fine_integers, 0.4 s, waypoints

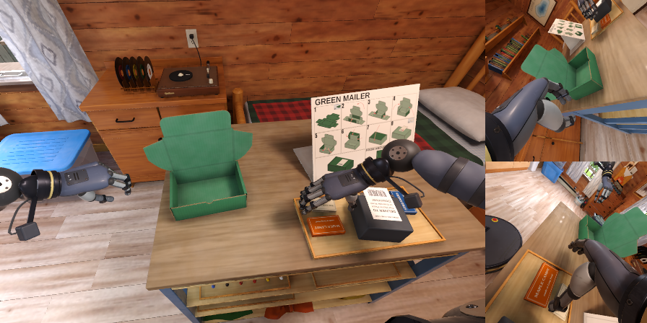R 394 -316 106, 2 7 -100, 14 99 7, 96, tips 15 -21 118, 21 113 119, 4 114 121, -12 114 118, -28 111 97. L 535 233 154, 29 -16 -94, -29 93 -25, 30, tips 15 -24 124, 24 -69 125, 7 -69 125, -10 -40 66, -22 -39 59. Base. Head -12 46. Camera 128 -18 632, 68 -15 -72, -22 -98 0
39369,-31606,10563,2143,31147,1050,9600,1489,-2090,11799,2081,11342,11941,423,11396,12096,-1245,11385,11755,-2773,11100,9749,53463,23304,15362,-4676,28189,-3058,2971,1513,-2413,12426,2390,-6874,12499,658,-6893,12514,-966,-4026,6562,-2164,-3917,5927,0,0,0,-2181,8027

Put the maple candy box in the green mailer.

38635,-32364,10381,2144,31303,1004,9600,1485,-1939,11917,2073,11290,12056,408,11367,12148,-1245,11455,11708,-2772,11138,9789,53512,23359,15319,-4680,28191,-3051,2947,1476,-2355,12405,2367,-6855,12475,657,-6853,12468,-970,-4027,6566,-2149,-3918,5937,0,0,7,-2188,8026
